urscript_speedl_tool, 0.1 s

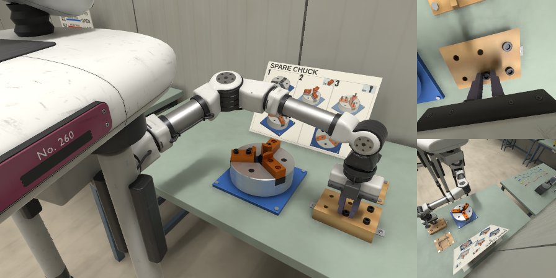R 337 561 536, 0 100 0, 81 0 -59, 17. Base. Camera 1463, -2 52 85, 100 4 0

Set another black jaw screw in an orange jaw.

speedl(in_tool([0.000, 0.000, 0.000, 0.00, 0.00, 0.00]), a=5)
rq_move(255)
set_base([0.000, 0.000, 0.00])
